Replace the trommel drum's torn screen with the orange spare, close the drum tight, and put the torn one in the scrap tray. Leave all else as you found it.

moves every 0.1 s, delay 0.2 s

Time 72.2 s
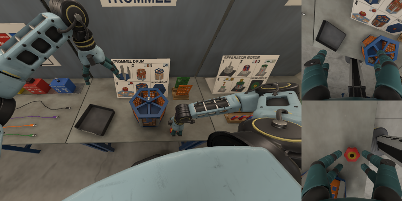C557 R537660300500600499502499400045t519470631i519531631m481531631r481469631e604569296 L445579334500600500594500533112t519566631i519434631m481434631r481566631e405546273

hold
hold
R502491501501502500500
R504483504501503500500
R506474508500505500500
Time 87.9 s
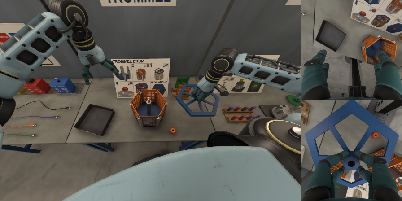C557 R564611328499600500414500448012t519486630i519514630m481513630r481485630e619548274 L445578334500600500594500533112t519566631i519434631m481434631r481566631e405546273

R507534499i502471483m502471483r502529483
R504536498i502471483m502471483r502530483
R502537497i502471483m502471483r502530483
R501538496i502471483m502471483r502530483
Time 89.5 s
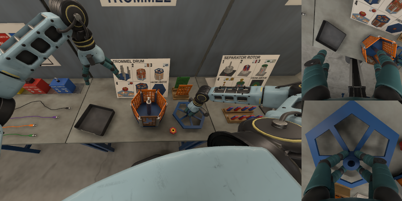C557 R568660328499600500414499448012t519486631i519514630m481513630r481485630e613559286 L445578334500600500594500533112t519566631i519434631m481434631r481566631e404546273

Ri502471483m502471483r502530483
Ri502471483m502471483r502530483
Ri502471483m502471483r502530483
R500499499i502471483m502471483r502530483
R500500499i502471483m502471483r502530483
Ri502471483m502471483r502530483
R499500499i502471483m502471483r502530483
R499500499i502471483m502471483r502530483
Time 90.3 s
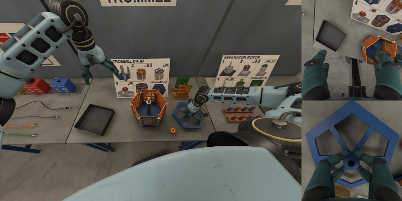C557 R568661328499600500414500448012t519486631i519514630m481513630r481485630e613559287 L445578334500600500594500533112t519566631i519434631m481434631r481566631e405546273

R499501499t498518492i502471483m502471483r502530483
R499501499i502471483m502471483r502530483
R499501499i502471483m503471483r503530483
R499500499i502471483m503471483r503530483
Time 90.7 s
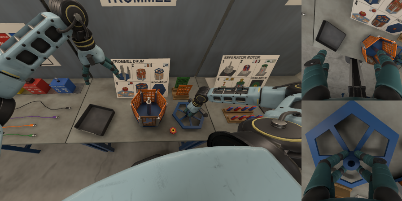C557 R568662328499600500414500448012t519486631i519514630m481513630r481485630e613560287 L445578334500600500594500533112t519566631i519434631m481434631r481566631e405546273

R499500499i503471483m503471483r503530483
R499500498i503471483m503471483r503530483
R499501498i503471483m503471483r503530483
R499501499i503471483m503471483r503530483
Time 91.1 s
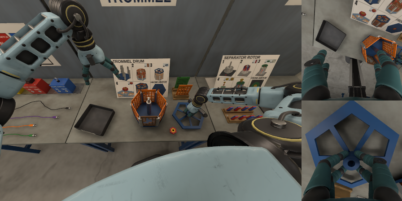C557 R568663329499600500414500448012t519486631i519514630m481513630r481485630e612560287 L445578334500600500594500533112t519566631i519434631m481434631r481566631e405546273

R499501499i503471483m503471483r503530483e497500505
R499501499i503471483m503471483r503530483
Ri503471483m503471483r503530483
R499500498i503471483m503471483r503530483
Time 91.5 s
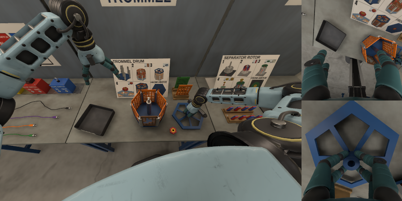C557 R568664328499600500414500448012t519486631i519514630m481513630r481485630e612560288 L445578334500600500594500533112t519566631i519434631m481434631r481566631e405546273

R500501498i503471483m503471483r503530483
R500501498i503471483m503471483r503530483
R500501498i503471483m503471483r503530483
R499500498i503471483m503471483r503530483
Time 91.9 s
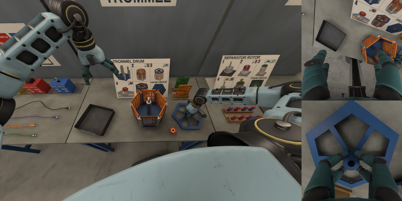C557 R568665328499600500414500448012t519486631i519514630m481513630r481485630e612560289 L445579334500600500594500533112t519566631i519434631m481434631r481566631e405546273

R499500499i503471483m503471483r503530483
R499500499i503471483m503471483r503530483
R499501499i503471483m503471483r503530483
R499501499i503471483m503471483r503530483
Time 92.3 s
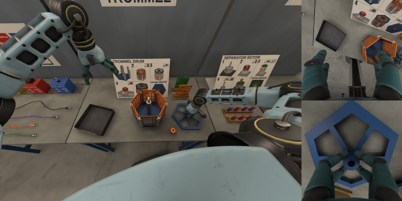C557 R568666328499600500414500448012t519486631i519514630m481513630r481485630e611561289 L445579334500600500594500533112t519566631i519434631m481434631r481566631e404546273

R499498499i503471483m503471483r503530483
Ri503472483m503471483r503530483
Ri503471483m503471483r503530483
Ri503471483m503471483r503530483
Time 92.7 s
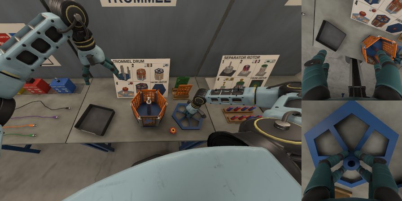C557 R568666329500600500414500448012t519486631i519514630m481513630r481485630e611561289 L445579334500600500594500533112t519566631i519434631m481434631r481566631e405546273

Ri503471483m503471483r503530483
Ri503471483m503471483r503530483
R500499499t499516493i502475486m502475486r502526486
R500500499t499507498i501489496m501489496r501511496
Rt500499500i500501500m500501500r500499500
Rt500497500i500503500m500503500r500497500
Rt500495500i500504500m500504500r500496500
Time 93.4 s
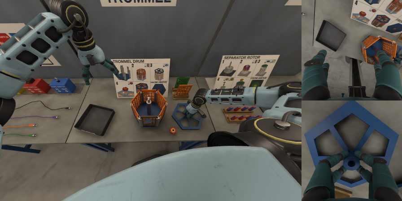C557 R568666329500600500414500448013t519485631i519514630m481514631r481485631e611561289 L445578334500600500594500533112t519566631i519434631m481434631r481566631e405546273

Rt500490500i500510500m500510500r500490500
Rt499489500i500511500m500511500r500489500
R500496498t500494500i500508500m500508500r500493500
R500492498i500503500m500503500r500498500
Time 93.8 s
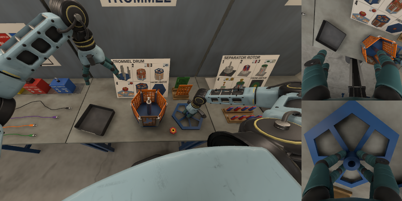C557 R568666329499600500414500448027t519478631i519521631m481521631r481478631e611561289 L445579334500600500594500533112t519566631i519434631m481434631r481566631e405546273

R500488499t500501500r500501500
R499485499
R500482499
R499480499
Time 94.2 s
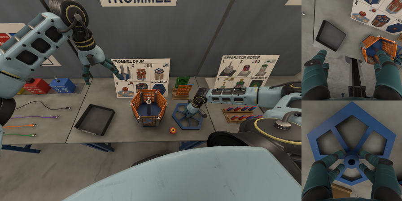C557 R568664329499600500414500448036t519474631i519526631m481526631r481474631e612560288 L445579334500600500594500533112t519566631i519434631m481434631r481566631e405546273

R500480499
R499482499
R499485499
R498488500
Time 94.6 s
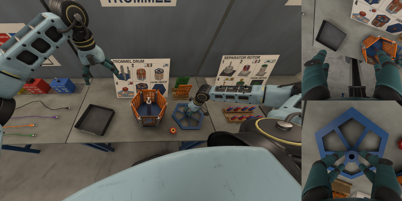C557 R568657329499600501414500448036t519474631i519526631m481526631r481474631e614558286 L445579334500600500594500533112t519566631i519434631m481434631r481566631e405546273

R499492500
hold
hold
hold
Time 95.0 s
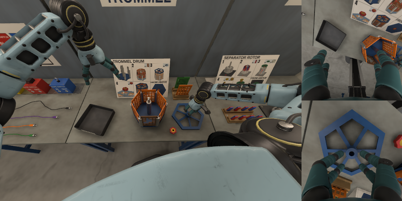C557 R568653329499600500414500448036t519474631i519526631m481526631r481474631e615556285 L445579334500600500594500533112t519566631i519434631m481434631r481566631e405546273

L506503495500496500500t500490500i500510500m500510500r500490500e500499499
L513508491500491500500t500488500i500512500m500512500r500488500e500495500
L521512486500485500500t500489500i500512500m500512500r500488500e499490498
L526515483500482500500t500489500i500511500m500511500r500489500e500492499
L530518482500480499500t500489500i500511500m500511500r500489500
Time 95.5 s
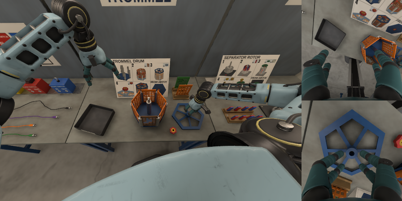C557 R568653329499600500414500448036t519474631i519526631m481526631r481474631e615556284 L447579333500600500593500537102t519558632i519441632m481441632r481559632e405546273

L532518482500479499500t500489500i500511500m500511500r500489500
L532518483500478499500t500489500i500511500m500511500r500489500
L531517483500478500500t500489500i500511500m500511500r500489500
L531516483500478500500t500489500i500511500m500511500r500489500
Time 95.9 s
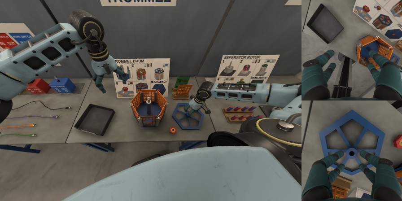C557 R568653329499600500414500448036t519474631i519526631m481526631r481474631e615556284 L457585328500600500582500557076t519545631i519453631m481453631r481547631e405544273

L532516482500478500500t500488500i500511500m500511500r500489500
L532518481500478499500t500488500i500512500m500512500r500488500
L532519480500478499500t500494500i500512500m500512500r500488500
L532519479500478499500t500495500i500506500m500506500r500494500
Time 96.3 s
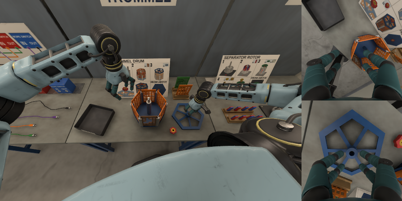C557 R568653329499600500414500448036t519474631i519526631m481526631r481474631e615556284 L468591322499600500563500577051t519532631i519465632m481465632r481535632e409547276

L532518479500478499500t500499499i500502499m500502499
L532518480500478500500t500492498i500508498m500508498r500492498
L531519482500479500500t500498499i500503499m500503499r500497499
L529521485500480500500t500495499i500509498m500509498r500491498
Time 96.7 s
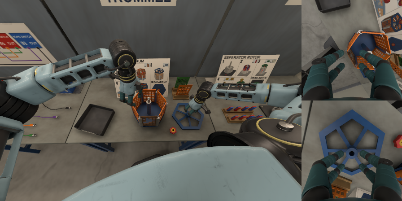C557 R568653329499600500414500448036t519474631i519526631m481526631r481474631e615556284 L480598315500600500540500591034t519525631i519474631m481474631r481526632e414550278

L525523486500481499500t500502501i500499501m500499501r500501501
L521526489500483499500t500502501r500502501
R499499498 L517528491500485499500
L513527492500488500500r500502500
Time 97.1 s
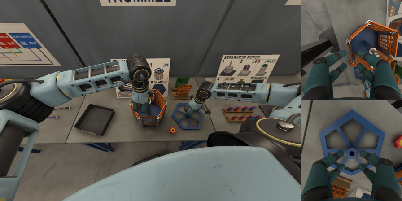C557 R568653329499600500414500448036t519474631i519526631m481526631r481474631e614556285 L490606310499600500516500599024t519520630i519481630m481481630r481519630e420553281

L509523493501491500500i500499500m500499500
L505514495501495500500
hold
L499501498500499499500
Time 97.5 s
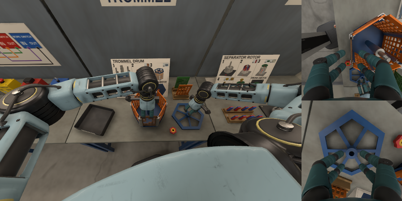C557 R568653329499600500414500448036t519474631i519526631m481526631r481474631e614556284 L496615308499600500500500600029t519523631i519478631m481478631r481523631e425558281

hold
hold
hold
hold
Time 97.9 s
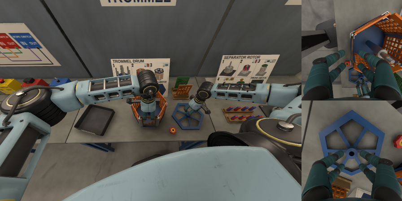C557 R568653329499600500414500448036t519474631i519526631m481526631r481474631e614556284 L496617307500600500498500600029t519523631i519477631m481477631r481523631e424559281

hold
L499499498
hold
L499499498
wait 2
L500502498t500495500i500505500m500505500r500495500
L500505498
L500509499t500495500i500505500m500505500
L500511500t500496499i500506499m500506499r500494499
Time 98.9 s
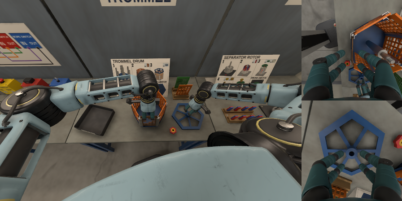C557 R568653329499600500414500448036t519474631i519526631m481526631r481474631e614556284 L496617307500600500498500600028t519522631i519478631m481478631r481522631e424559281

L500513501t500490497i500515495m500515495r500485495
L500514500t500499500i500501500m500501500r500499500
L499514499t500502501
L499514499i500493502m500493502
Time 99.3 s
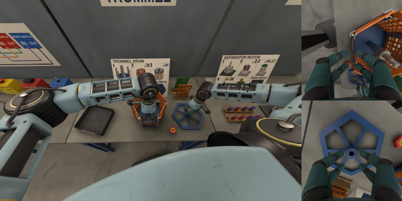C557 R568653329499600500414500448036t519474631i519526631m481526631r481474631e614556284 L497621307500600500498500600013t519515630i519486630m481486630r481515630e425560281

L499513500
L499513500
L499511499
L499508498
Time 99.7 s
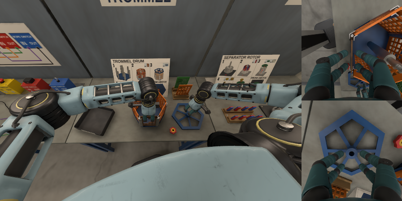C557 R568653329499600500414500448036t519474631i519526631m481526631r481474631e614556284 L497626308500600500498500600017t519517631i519484631m481484631r481516631e425563281

L500504498
hold
hold
L499500499
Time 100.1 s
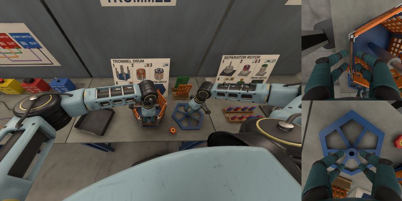C557 R568653329499600500414500448036t519474631i519526631m481526631r481474631e614556284 L497629308500600500498500600018t519517631i519483631m481483631r481516631e426564281

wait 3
Lt500495500i500504500m500504500r500496500
hold
Lt500495500i500504500m500504500r500496500
Lt500495500i500504500m500504500r500496500
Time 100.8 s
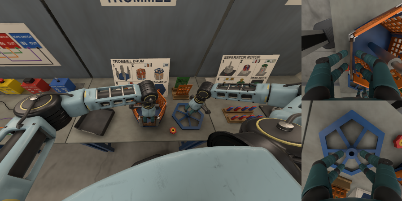C557 R568653329499600500414500448036t519474631i519526631m481526631r481474631e614556284 L497629308500600500498500600017t519516631i519483631m481483631r481516631e426564281

Lt500495500i500504500m500504500r500496500
Lt500495500i500504500m500504500r500496500
Lt500495500i500504500m500504500r500496500
Lt500499500i500505500m500505500r500496500
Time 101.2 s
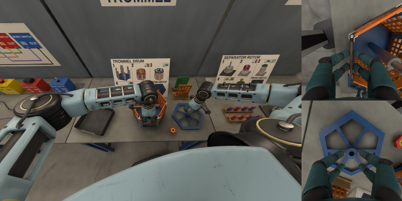C557 R568653329499600500414500448036t519474631i519526631m481526631r481474631e614556284 L497629308500600500498500600004t519509631i519489631m481489631r481511631e426564281

Li500499500m500499500r500496500
Lt500495498i500505498m500504498r500496498
Lt500489495i500513494m500513494r500488494
Lt500484492i500522488m500522488r500481489
Lt500484491i500524486m500524486r500479487
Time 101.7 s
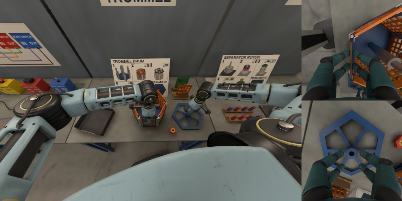C557 R568653329499600500414500448036t519474631i519526631m481526631r481474631e614556284 L497629308500600500498500600002t519507632i519490631m481490631r481508631e426564281

Lm500523487r500479488
Li500523487
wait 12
L499497498
L499496499
L499495499
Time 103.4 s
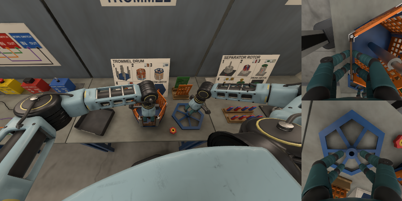C557 R568653329499600500414500448036t519474631i519526631m481526631r481474631e615556284 L497629308500600500498500600000t519506631i519491631m481492630r481506630e426564281

L499496499
L498496499
L498496499
L499495498
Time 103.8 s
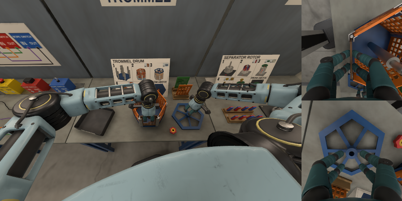C557 R568653329499600500414500448036t519474631i519526631m481526631r481474631e615556284 L497628308500600500498500600000t519505631i519491631m481492630r481506630e426564281

L499494498
L499493499
L499493499
L499492499
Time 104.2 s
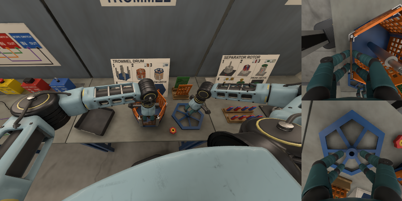C557 R568653329499600500414500448036t519474631i519526631m481526631r481474631e614556284 L496627308500600500498500600000t519506631i519491631m481492630r481506630e425563281

L499492499
L499493499
L499493499
L499492499
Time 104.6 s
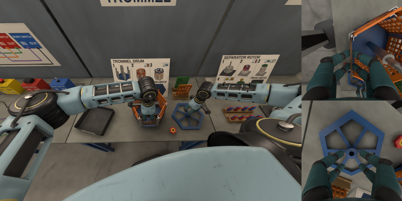C557 R568653329499600500414500448036t519474631i519526631m481526631r481474631e614556284 L496625308500600500498500600000t519506631i519491631m481492630r481506630e425562281

L499491499
L499492499
L499492499
L499493499
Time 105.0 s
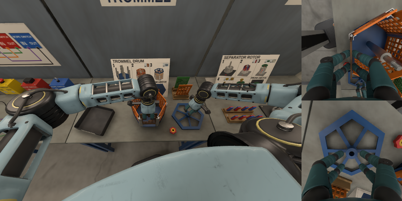C557 R568653329499600500414500448036t519474631i519526631m481526631r481474631e614556284 L496622308500600500498500600000t519506631i519491631m481492630r481506630e425561281

L499492499
L500493498
L500492498
L500492499
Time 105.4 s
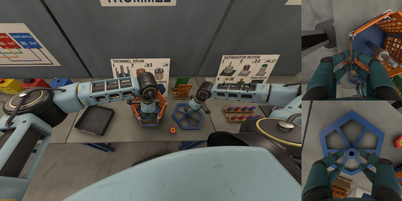C557 R568653329499600500414500448036t519474631i519526631m481526631r481474631e614556284 L496620308500600500498500600000t519506631i519491631m481492630r481506630e425560281

L499492499
L499493499
L498493498
L498493498
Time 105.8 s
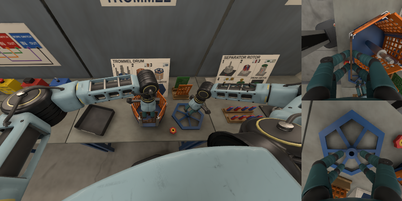C557 R568653329499600500414500448036t519474631i519526631m481526631r481474631e614556284 L497617308500600500498500600000t519506631i519491631m481492630r481506630e425559281

L498492498
L499492499
L499492499t500486493i500524486
L499492499
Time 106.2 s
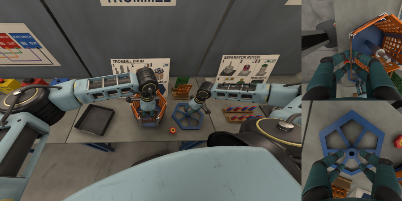C557 R568653329499600500414500448036t519474631i519526631m481526631r481474631e614556284 L496615308500600500498500600000t519506631i519491631m481492630r481506630e424558281

L499493498
L498493498
L499493498
L499492498
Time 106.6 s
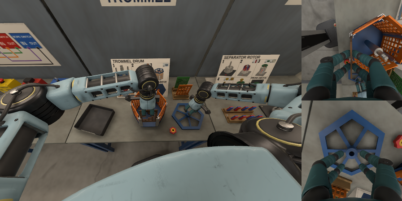C557 R568653329499600500414500448036t519474631i519526631m481526631r481474631e614556284 L496612308500600500498500600000t519506631i519492631m481492630r481506630e424556282

L499492498500500501500
L499493498
L499492498
L499492499
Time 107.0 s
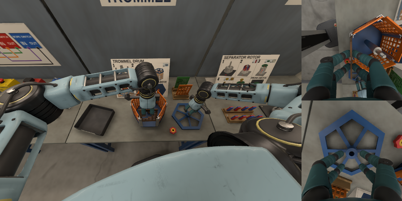C557 R568653329499600500414500448036t519474631i519526631m481526631r481474631e614556284 L496610308500600500498500600000t519506631i519491631m481492630r481506630e424555282

L499491499
L499492499
L499492498
L500493498
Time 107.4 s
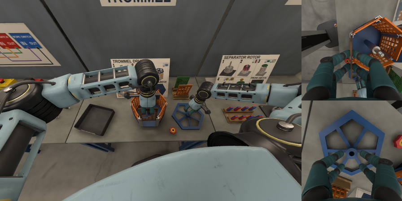C557 R568653329499600500414500448036t519474631i519526631m481526631r481474631e614556284 L496607308500600500498500600000t519506631i519491631m481492630r481506630e424554282

L500493498
L500493499
L499492499
L499492499
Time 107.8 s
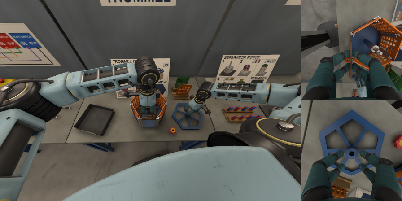C557 R568653329499600500414500448036t519474631i519526631m481526631r481474631e614556284 L496605308500600500498500600000t519506631i519492631m481492630r481506630e424553282

L499492499
L499492498
L499492498
L499492498
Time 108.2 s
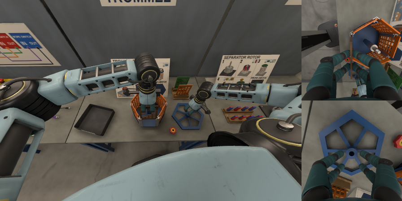C557 R568653329499600500414500448036t519474631i519526631m481526631r481474631e614556284 L496602308500600500498500600000t519506631i519492631m481492630r481506630e424552282

L499493499
L500493499
L500493499
L499492499
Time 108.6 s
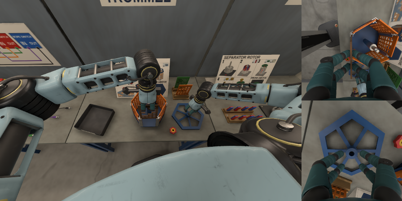C557 R568653329499600500414500448036t519474631i519526631m481526631r481474631e614556284 L496600308500600500498500600000t519506631i519492631m481492630r481506630e424551282

L499492499
L499492498
L499493498
L499493498
